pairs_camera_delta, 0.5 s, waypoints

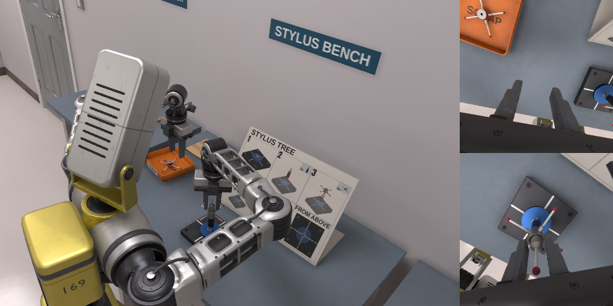R -56 162 1164, -7 82 56, 100 5 5, 25. L -183 -7 1293, -7 83 56, 71 44 -55, 42. Base. Camera 927, 7 -83 -56

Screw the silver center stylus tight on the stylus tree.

R: position x=+1 y=+0 z=+0 grip=-25 | L: position x=+0 y=+0 z=+0 | base forward=+0 left=+0 turn_left=+0.0
